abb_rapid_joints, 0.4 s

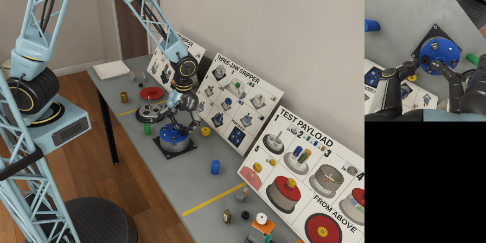R joints 60 25 17 125 -14 32 -137, 425 -369 108, 0 -1 -100, -25 97 0, 24, tips 0 -25 176, 30 124 157, 0 23 178, -30 125 157. Torso joints 536. Camera -240 -891 784, 62 49 -61, 63 -78 0
MoveAbsJ [59.9,24.7,17.2,124.8,-14.1,32.1,-136.6], vmax, fine, tool0;
g_MoveTo 23.8;
Set_thumb [0.0,-24.5,175.6];
Set_index [30.3,124.4,157.0];
Set_middle [0.0,22.5,178.0];
Set_ring [-30.3,124.9,156.7];
Set_torso [536.5];

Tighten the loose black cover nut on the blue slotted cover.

MoveAbsJ [62.0,25.7,19.5,125.0,-15.8,31.3,-144.0], vmax, fine, tool0;
g_MoveTo 0.0;
Set_thumb [0.0,-17.7,175.6];
Set_index [30.3,124.6,156.7];
Set_middle [0.0,15.5,178.1];
Set_ring [-30.3,124.4,157.2];
